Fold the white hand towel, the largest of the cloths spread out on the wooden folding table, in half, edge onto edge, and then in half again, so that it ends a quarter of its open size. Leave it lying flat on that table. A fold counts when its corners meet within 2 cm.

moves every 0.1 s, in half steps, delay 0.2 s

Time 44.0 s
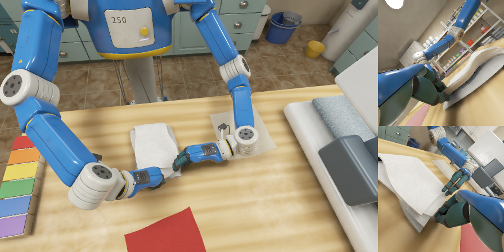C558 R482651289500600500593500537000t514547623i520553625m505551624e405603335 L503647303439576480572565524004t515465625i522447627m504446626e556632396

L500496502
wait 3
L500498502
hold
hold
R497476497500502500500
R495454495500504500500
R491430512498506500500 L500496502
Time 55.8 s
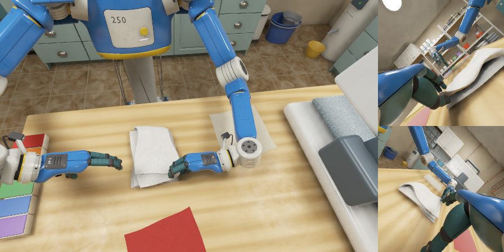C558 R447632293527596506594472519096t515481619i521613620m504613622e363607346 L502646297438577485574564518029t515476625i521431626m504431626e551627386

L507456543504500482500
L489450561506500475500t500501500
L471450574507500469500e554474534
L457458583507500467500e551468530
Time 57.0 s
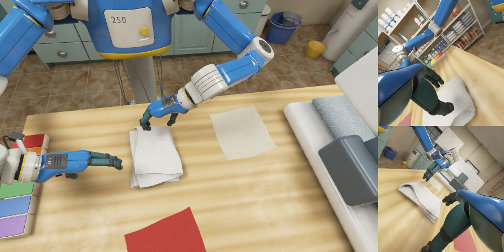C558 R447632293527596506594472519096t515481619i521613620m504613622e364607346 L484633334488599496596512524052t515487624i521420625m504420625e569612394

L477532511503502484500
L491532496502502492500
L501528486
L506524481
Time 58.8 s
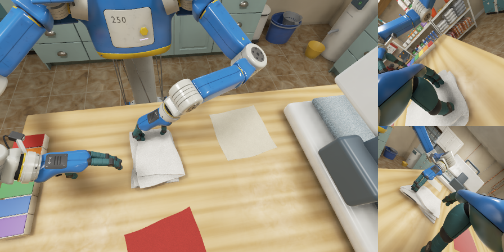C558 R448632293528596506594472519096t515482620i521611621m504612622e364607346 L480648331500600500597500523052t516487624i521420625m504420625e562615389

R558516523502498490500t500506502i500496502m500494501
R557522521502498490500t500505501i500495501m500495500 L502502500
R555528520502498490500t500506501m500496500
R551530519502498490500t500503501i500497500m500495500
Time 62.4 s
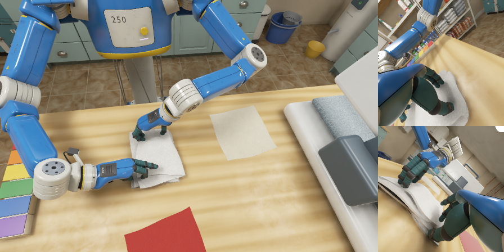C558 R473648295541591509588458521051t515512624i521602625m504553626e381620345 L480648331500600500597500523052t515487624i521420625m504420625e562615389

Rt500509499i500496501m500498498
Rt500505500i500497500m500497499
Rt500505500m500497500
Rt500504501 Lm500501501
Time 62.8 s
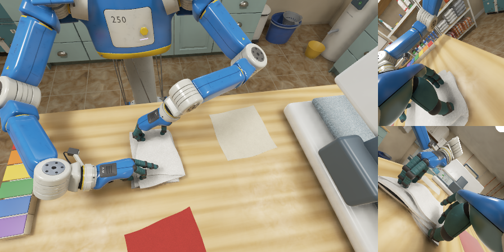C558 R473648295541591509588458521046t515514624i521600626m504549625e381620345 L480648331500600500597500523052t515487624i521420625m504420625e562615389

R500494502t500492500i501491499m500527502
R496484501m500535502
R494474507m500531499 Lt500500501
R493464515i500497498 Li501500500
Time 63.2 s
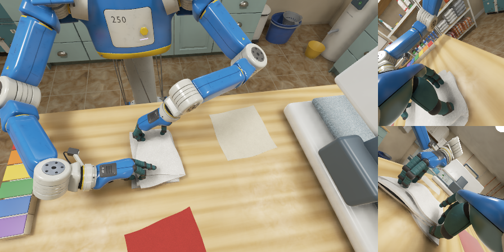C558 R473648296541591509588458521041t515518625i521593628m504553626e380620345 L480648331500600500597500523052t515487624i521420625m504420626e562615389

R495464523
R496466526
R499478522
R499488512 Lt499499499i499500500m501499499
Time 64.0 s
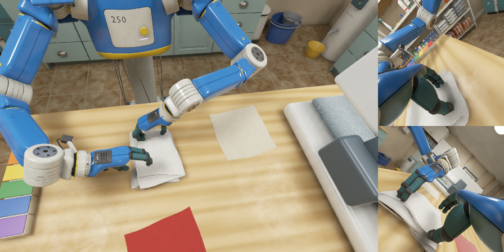C558 R472639301541591509588458521059t515510624i521584625m504584625e375618345 L480648331500600500597500523052t515487624i521420625m505420625e562615389

Rt500497500i500503501m500502500
Rt500491501i500508502m500507501
Rt500484500i500515500m500515501
Rt500484499i500514499m500518500
Rt500488498i500510498m501515499
Ri500506498
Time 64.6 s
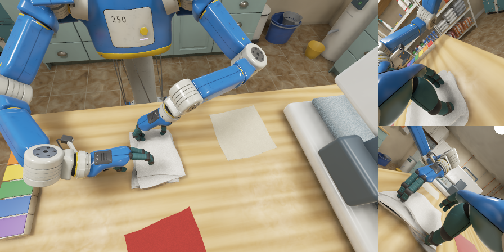C558 R472639301541591509588458521090t515494624i521599626m504598626e375618345 L480648331500600500597500523052t515487624i521419625m504420625e562615389

Rt500497499 Lm499500501
Rm500501500
Ri500501500
Li500501500
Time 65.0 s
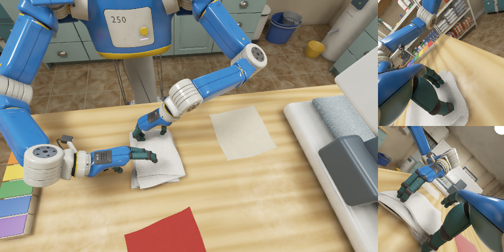C558 R472639301541591509588458521096t515488623i521606624m504607625e375618345 L480648331500600500597500523052t515487624i521420625m504420626e562615389

hold
Lt500499500m500499500
Rt500504501i500497501m500497500 Li501500500
R502498502t500510502i500491502m500495500 Li500499500
R501498504i500492501 Li500499500
R501500506t500507501i500495500m500495500 Li499500500
R499500506t500504500i500497500m500495500
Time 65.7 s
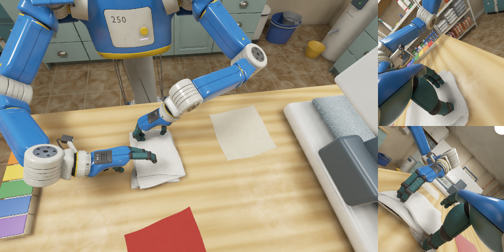C558 R472639301541591509588458521092t515494624i521599626m504603625e375618345 L480648331500600500597500523052t515487624i521420625m504419625e562615389

R499504506t500503500i500496500m500495500 Lm500500499
R499506506t500503500i500496500m500495500
R499510506t500504500i500496500m500495500
R499512504i500496500m500495500
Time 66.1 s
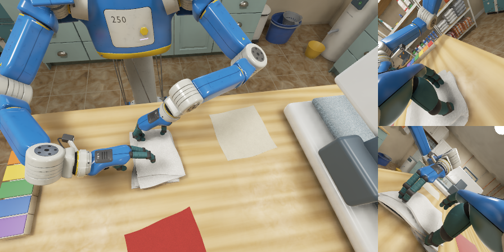C558 R472640302541591509588458521080t515500625i521593626m504596625e374619346 L480648331500600500597500523052t515487624i521420625m504419625e562615389

R499516504t500503500i500496500m500495500e500502500 Li501500500m500500501
R500518502t500503500i500496500m500495500
R500514500t500503500i500496500m500495500
R500510500t500503500i500496500m500495500
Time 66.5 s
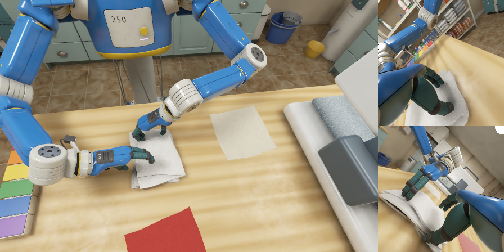C558 R471643302541591509588458521070t515504625i521588626m505590625e374619347 L480648331500600500597500523052t515487624i521420625m504419625e562615389

Rt500503500i500496500m500495500
Rt500503500i500496500m500495500
Rt500503500i500496500m500495500 Li499500500
Rt500503500i500495500m500495500
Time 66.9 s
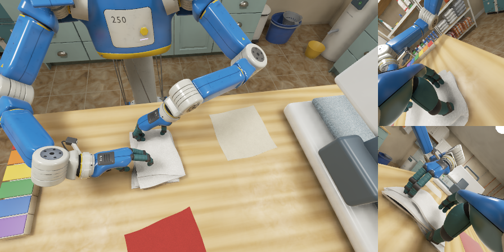C558 R471645302541591509588458521062t515507625i521584626m505584625e374620347 L480648331500600500597500523052t515487624i522420625m504419625e562615389

Rt500503500i500495500m500495500 Lm500501501
Rt500504500i500495500m499495500 Lt500500501
Rt500504500i500494500m499495500
Rt500504500i500494500m500495500
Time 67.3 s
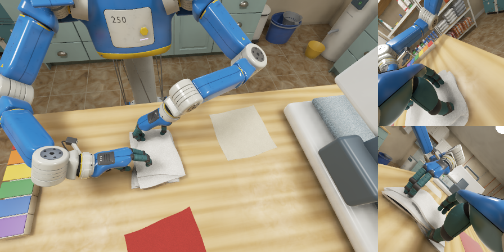C558 R471645302541591509588458521051t515511625i521577626m504577625e374620347 L480648331500600500597500523052t515487624i521420625m504420626e562615389

Rt500504500i500494500m500495500
Rt500505500i500494500m500495500
Rt500505500i500494500m500495500 Lt500499499
Rt500505500i500494500m500495500 Lm500500499
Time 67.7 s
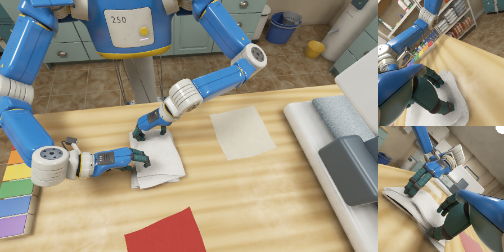C558 R471645302541591509588458521041t515516625i521570626m504572625e374620347 L480648331500600500597500523052t515487625i521420625m504420626e562615389

Rt500505500i500494500m500495500
Rt500506500i500494500m500495500
Rt500506500i500494500m500495500
Rt500506500i500494500m500494500 Li501500500
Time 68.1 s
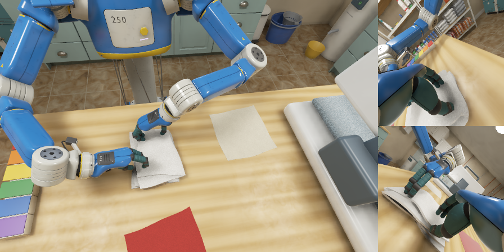C558 R471645302541591509588458521026t515523625i521562626m504565626e374620347 L480648331500600500597500523052t515487624i521420625m504420625e562615389

Rt500506500i500493500m500494500 Lt499499500m500500501
Rt500506500i500493500m500494500
Rt500506500i500494500m500494500
Rt500506500m500494500 Lm499500500
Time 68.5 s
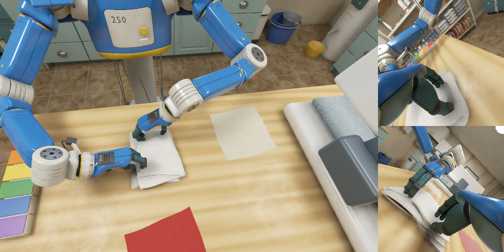C558 R471645302541591509588458521011t515530625i521554626m504557626e374620347 L480648331500600500597500523052t515487624i522420625m504420625e562615389

Rt500506500m500495500
R502500502t500506500 Li499500500
R503502503t500506499
R505502503i500501500m500499499
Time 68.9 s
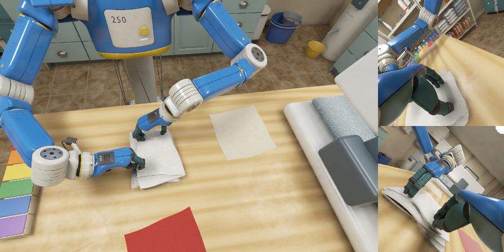C558 R471645302541591509588458521000t516536625i521549625m504551626e374620347 L480648331500600500597500523052t515487624i522420625m504420625e562615389

R504500501t501510497i500495498m500497498
R502500500t502519493i499489495m501494497
Rt503527487i498484492m501492496
Rt503522490i498489494m500495497
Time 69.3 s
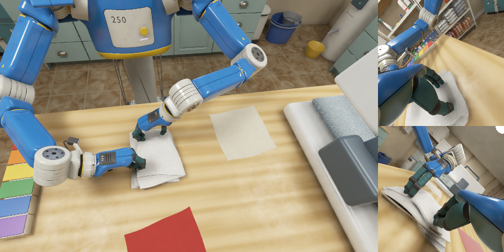C558 R472645302541591509588458521000t515539625i521548625m504549624e375620347 L480648331500600500597500523052t515487624i521420625m504419625e562615389

Rt504522490i498488494 Lm500500501
Rt504524489i498484492m500494497
hold
R500504502 Lm501500500
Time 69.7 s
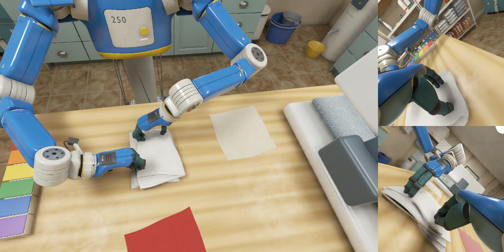C558 R472646302541591509588458521000t514543623i521549625m504547624e375621347 L480648331500600500597500523052t515487624i521420625m504419625e562615389

R500510502i497484492
R500512500
R502506500
R502502498i497481490m502493496
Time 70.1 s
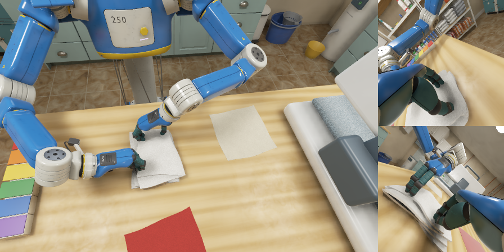C558 R472647302541591509588458521000t514544623i522549625m503547624e375621347 L480648331500600500597500523052t515487624i521420625m504419625e562615389

R501500496
R502498490i497481491
R503498486
R505498485 Lm500501500
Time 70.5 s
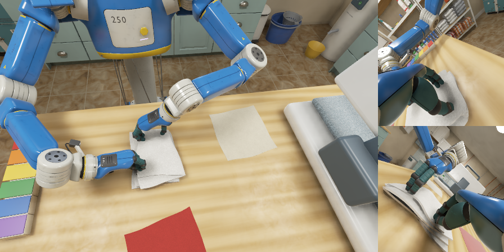C558 R472648302541591509588458521000t515544623i522549625m506547624e375622347 L480648331500600500597500523052t515487624i521420625m504419625e562615389

R504498482
R504498482
R504498482
R505498487 Lt500500501i501500500m499501500
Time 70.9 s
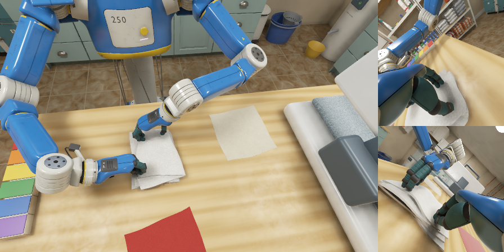C558 R473648298541591510588458521000t515544623i522548625m506547624e378621346 L480648331500600500597500523052t515487624i521420625m504420625e562615389

R502498490
hold
R500498498 Lt500499500
Li499500500
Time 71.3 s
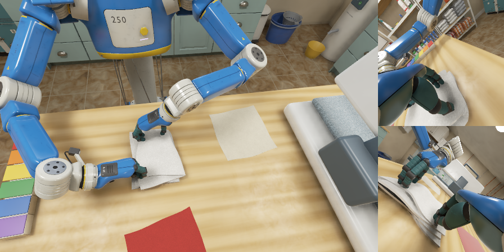C558 R474648296541591510588458521000t515544623i522548625m506547624e381620345 L480648331500600500597500523052t515487625i522420625m504420625e562615389

Lt500499499
hold
hold
Lm501500500
hold
hold
hold
hold
hold
Lm500500501
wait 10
Lm500500499
hold
Li500499500
hold
Lt499500501m500501501
hold
hold
hold
hold
Lt499499499
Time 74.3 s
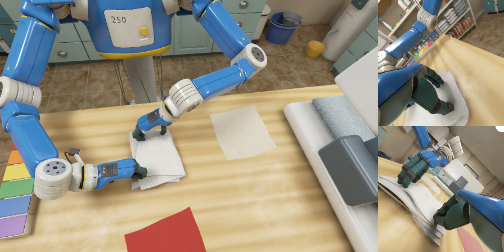C558 R474648296541591509588458521000t515544623i522548625m506547624e381620344 L480648331500600500597500523052t515487625i521419625m504420625e562615389

hold
Li501500500
hold
hold
Li499500500
Li499500500
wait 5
Lm499501500
hold
Lt500499500
hold
R500494502t503520490i497484492m499494497
R498484502t501504497i499498498m498506500
R490474506500504498500t501485501i500517501m499520503 Lm501500500
R482470518502510492500t501477502i500524501m499525502
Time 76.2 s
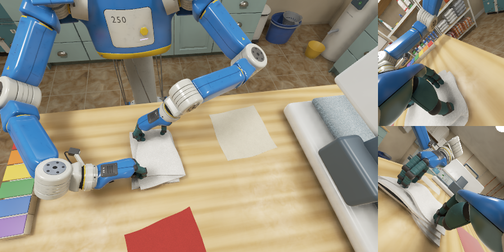C558 R474647296541591509588458521000t515543623i521549625m505548624e381620344 L480648331500600500597500523052t515487624i521420625m504420625e562615389

R473474537503518486500t501478502i500520501m499518501
R469484557503522484500i499512499m499510499e419526554
R471492567501524484500
R476502572501522484500
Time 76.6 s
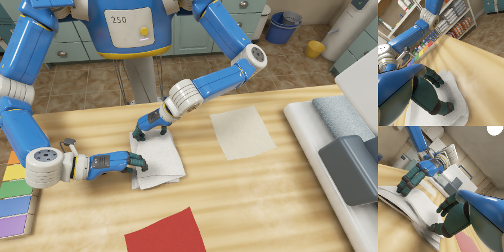C558 R470642300547588507587452513035t516522625i522571626m504572626e373621348 L480648331500600500597500523052t515487624i521420625m504419625e562615389

R488510565501518486500i500501500
R502516548500514490500
R516516528501510494500 Li500501500
R526512514
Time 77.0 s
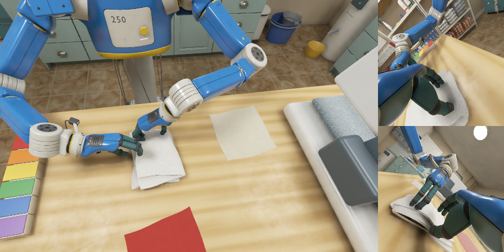C558 R466643313556583500583444500041t515519625i521574625m504575625e358627360 L480648331500600500597500523052t515487624i521420625m504420625e563615389

R530506505 Lm500501500
R527502500
R525498499t500501500 Lm499499500
R522494501t500502500 Lm499498501
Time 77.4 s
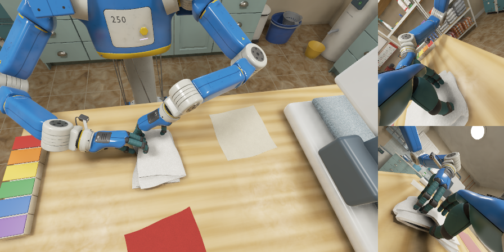C558 R471646315557582499582443497042t515518625i521575625m504575625e359630362 L480648331500600500597500523051t515487624i521420625m504422625e562615389

R520494500 Lt499499500m500497501
R516494500t500504499 Lm500496501
R513494499 Lm500495501
Rt501504499
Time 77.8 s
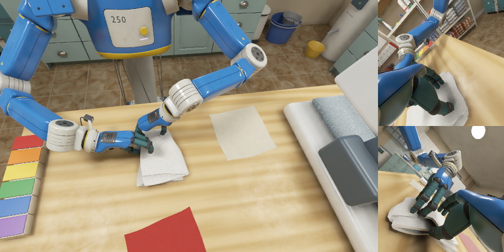C558 R474645315557582499582443498043t514517625i521575625m504575625e361630361 L480648331500600500597500523050t515487624i521420625m504423625e562615389

L500500502i499500500m500495501
R502498500 Lm500495501
Rt502503500 Lt499500500i500499500m500494501
Li501500500
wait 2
R499496504t501506500i500496500m500495500 Lm500495502
R498496508t501505500
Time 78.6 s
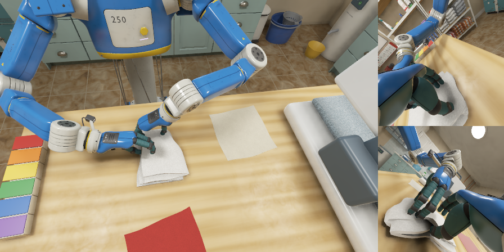C558 R476645314557582499582443498040t515520624i521575625m504575625e362629360 L480648331500600500597500523052t515486624i521420625m504420625e563615389

R498496510t500504500i500496500m500495500 Lm500495501
R498498510t501504500i500496500m500495500
R501500506t501504500i500496500m500495500
R503502505t501504500i500496500m500495500 Lm500494501
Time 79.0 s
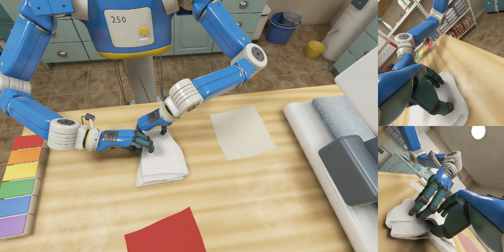C558 R475644316557582498582443498031t514523624i521570625m504568625e361629360 L480648331500600500597500523052t515486624i522420625m504420625e563615389

R503502505t502504500i500496500m500495500
R503502505t502505500i500496500m500495500 Lt499500501
Rt502505500i500496500m500495500
R505502503t502505500i500496500m500495500
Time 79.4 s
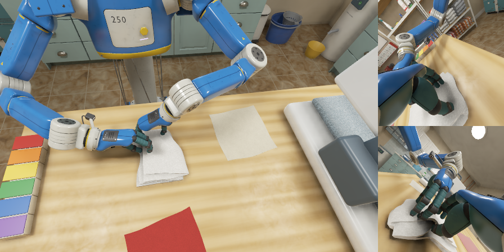C558 R475644316557582498582443498023t513526624i521564625m504562625e361629361 L480648331500600500597500523052t515487625i522420625m504420625e563615389

Rt502506500i500496500m500495500 Lt499500500
Rt502506500i500495500m500494500 Li499500500
R503500503t502507500i500495500m500494500 Lt499500499
Rt502503499i500495500m500494499 Lm501494501
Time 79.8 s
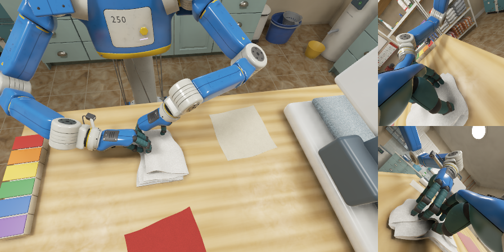C558 R475645316557582498582443498016t513528625i521560625m504557626e361630360 L480648331500600500597500523052t515487625i522420625m504420625e563615389

Rt502502499i500495500m500494499
Ri500495500m500494499
Ri500495500
Ri500494499
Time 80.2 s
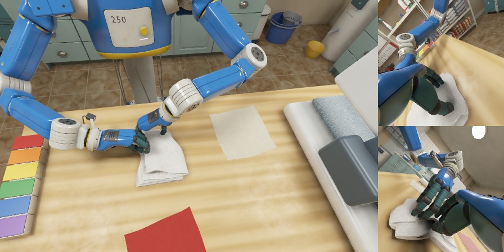C558 R475645316557582498582443498009t513528625i521554626m504550625e361630361 L480648331500600500597500523052t515487624i521420625m505419625e563615389

Rt503505499i500498499 Lm500495501
Rt503510498i500496498m501497499
Rt503514497i499495497m501496498 Lm499495500
Rt503515497i499496498
